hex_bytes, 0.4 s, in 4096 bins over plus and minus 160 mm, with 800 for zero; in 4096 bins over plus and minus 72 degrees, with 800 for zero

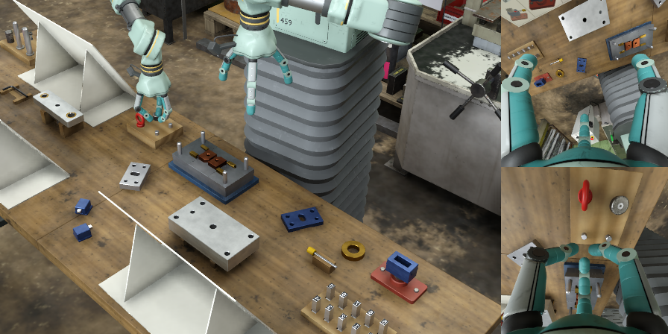R -260 1147 1645, 0 100 0, 93 0 36, 18, tips 0 -19 144, 14 8 144, -14 8 144. L 13 812 1277, 0 100 0, -82 0 57, 142, tips 0 82 147, 71 -41 147, -71 -41 147. Camera 1243, 0 63 78, 100 -1 0

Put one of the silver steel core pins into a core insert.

81C7F69407FB7FC822CDB8007D282084B8288277B682B824800800800800800800000800800800800800800800800800
